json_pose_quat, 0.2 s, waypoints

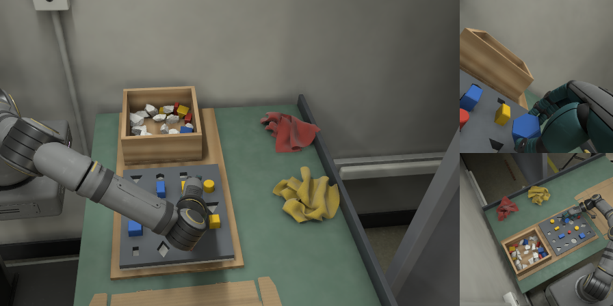R 482 -131 95, 2 49 -87, 31 82 47, 29, tips 13 18 104, 17 59 105, 3 59 105. Base. Camera 421 -851 897, 15 72 -67, 99 -16 5
{"arm": {"position": [0.482, -0.131, 0.095], "rotation": [0.029, -0.157, -0.955, -0.252], "gripper": 0.029, "thumb": [0.013, 0.018, 0.104], "index": [0.017, 0.059, 0.105], "middle": [0.003, 0.059, 0.105]}, "base": [0.000, 0.000, 0.000]}

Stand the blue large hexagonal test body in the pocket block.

{"arm": {"position": [0.481, -0.135, 0.098], "rotation": [0.089, -0.238, -0.934, -0.252], "gripper": 0.014, "thumb": [0.014, 0.028, 0.103], "index": [0.018, 0.051, 0.104], "middle": [0.004, 0.056, 0.104]}}
